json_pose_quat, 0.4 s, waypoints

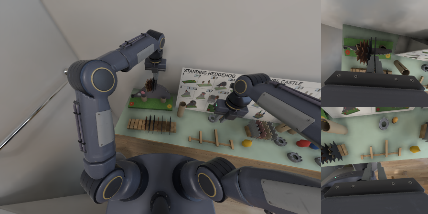R 293 -284 226, 0 0 -100, -19 -98 0, 16. L 577 25 252, 14 1 -99, -9 -100 -3, 2. Base. Head 0 54. Camera 45 -1 682, 58 0 -81, 0 -100 0
{"right": {"position": [0.293, -0.284, 0.226], "rotation": [0.002, -0.995, 0.096, 0.001], "gripper": 0.016}, "left": {"position": [0.577, 0.025, 0.252], "rotation": [0.009, -0.996, 0.046, -0.072], "gripper": 0.002}, "base": [0.000, 0.000, 0.000], "head": [-0.002, 0.951]}

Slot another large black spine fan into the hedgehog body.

{"left": {"position": [0.578, 0.026, 0.241], "gripper": 0.000}, "head": [-0.003, 0.950]}
